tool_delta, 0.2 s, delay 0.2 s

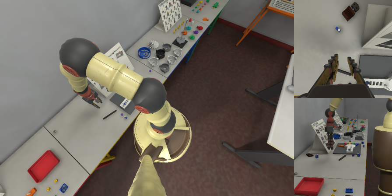R -401 876 336, 1 100 0, 50 0 87, 33. Camera 973, 0 91 41, 100 0 0

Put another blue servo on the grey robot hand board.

R543491509501501537500
